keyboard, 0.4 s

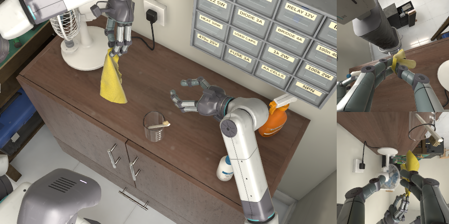R 41 925 575, -74 37 56, -57 8 -82, 30, tips 0 -24 146, 12 23 147, -12 23 147. L -140 811 630, -16 86 -49, -62 30 73, 0, tips 0 8 146, 12 -2 148, -12 -5 147. Camera 1950, 1 88 48, 100 -1 0

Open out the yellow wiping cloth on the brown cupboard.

-
